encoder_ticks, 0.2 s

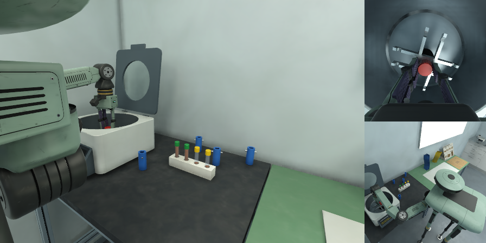R joints -80 102 79 91 77 100 160, 672 291 125, 0 0 -100, 11 -99 0, 32. Torso joints 617. Base. Camera 68 -323 385, 89 36 -27, 38 -92 2
1135,3213,2950,3087,2927,3186,3873,32,617,0,0,2048

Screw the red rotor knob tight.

1137,3215,2950,3087,2925,3186,3866,50,617,0,0,2048
